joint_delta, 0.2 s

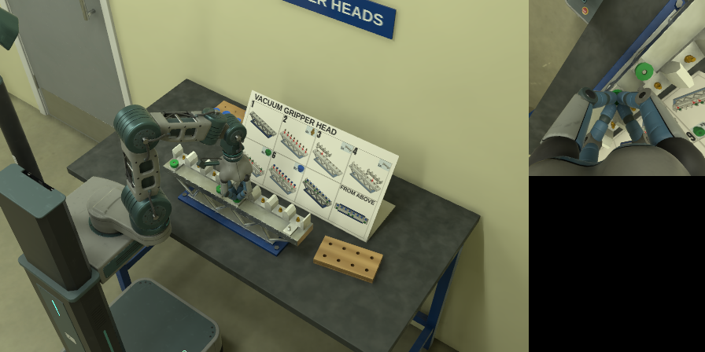R joints 86 -64 -3 126 0 57 -18, 333 -270 158, 0 0 -100, 100 -6 0, 8, tips 0 -13 158, 13 0 158, 0 13 157, -14 0 158. Torso joints 591. Base. Camera -648 -1170 1579, 55 44 -71, 60 -80 -3

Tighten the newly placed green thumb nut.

R512482509492504500245500t500500500i500500500m500501500r500500500 B500500500
